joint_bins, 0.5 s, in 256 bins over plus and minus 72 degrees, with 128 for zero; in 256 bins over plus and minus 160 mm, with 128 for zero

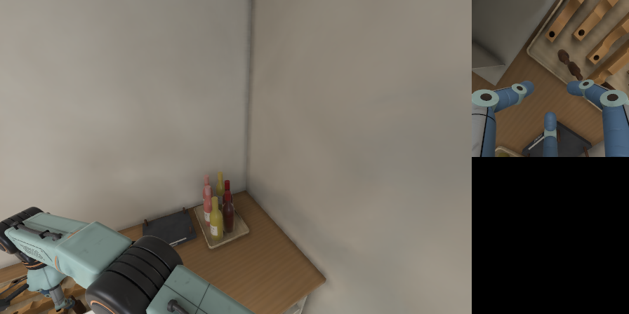R joints -43 59 38 -2 81 33, 501 470 180, -2 0 -100, 98 18 -2, 50, tips 0 -33 147, 28 17 147, -28 16 147. Torso joints 321. Base. Camera 50 168 743, 80 -41 -44, -45 -89 0

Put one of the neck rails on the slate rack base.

128 129 134 127 120 142 89 128 128 128 128 128 128 128 128 128 128 128 128 128
